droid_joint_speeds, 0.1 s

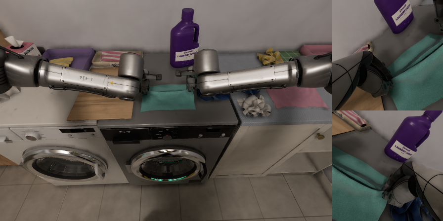R joints 78 49 -91 109 41 -66 93, 694 -110 56, 1 0 -100, 100 0 1, 0, tips 18 47 132, 24 60 136, 6 59 134, -12 55 131. L joints 79 48 -93 111 40 -68 97, 677 94 52, 1 0 -100, -100 -1 -1, 0, tips 18 -47 132, 24 -62 134, 7 -62 134, -11 -60 132. Torso joints 702. Base. Head 0 49. Camera 135 0 547, 66 0 -76, 0 -100 0

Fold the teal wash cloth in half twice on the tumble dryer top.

[0.19, 0.10, 0.10, 0.17, 0.39, -0.15, -0.14, 1.00, 0.000, 0.000, 0.000, 0.000, 0.000, 0.000, 0.000, 0.000, 0.000, 0.000, 0.000, 0.000, 0.18, 0.08, 0.13, 0.07, 0.42, -0.07, -0.19, 1.00, 0.000, 0.000, 0.000, 0.000, 0.000, 0.000, 0.000, 0.000, 0.000, 0.000, 0.010, 0.000, 0.002, 0.000, 0.000, 0.00, 0.00, 0.00]
